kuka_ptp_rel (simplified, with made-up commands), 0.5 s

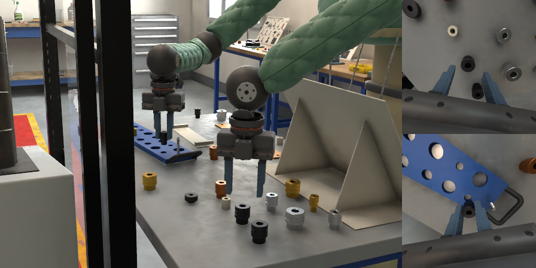R joints 45 17 -62 84 46 -95 2, 780 30 75, -1 0 -100, -79 61 1, 22. L joints 86 55 -122 87 -91 54 -94, 774 482 76, 0 0 -100, -79 61 0, 52. Torso joints 899. Base. Camera 1263 1331 462, -40 -88 -27, -91 41 1

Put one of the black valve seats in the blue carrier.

R: PTP_REL {A1 -0.44, A2 -0.21, A3 -0.22, A4 -0.98, A5 -0.45, A6 0.95, A7 -0.44}
R: GRIP(12.5)
L: PTP_REL {A1 -0.05, A2 -0.05, A3 0.02, A4 -0.12, A5 0.09, A6 -0.01, A7 -0.10}
